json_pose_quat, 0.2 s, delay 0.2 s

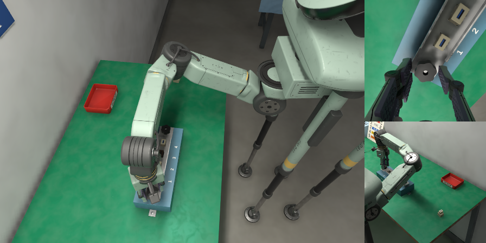R 632 315 100, 0 0 -100, -94 -35 0, 44. Base. Camera 528 599 857, 1 -58 -81, -100 1 -2
{"arm": {"position": [0.632, 0.315, 0.100], "rotation": [0.003, 0.822, -0.569, 0.000], "gripper": 0.044}, "base": [0.000, 0.000, 0.000]}

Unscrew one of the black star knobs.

{"arm": {"position": [0.632, 0.316, 0.100], "rotation": [0.002, 0.461, -0.887, -0.001]}}
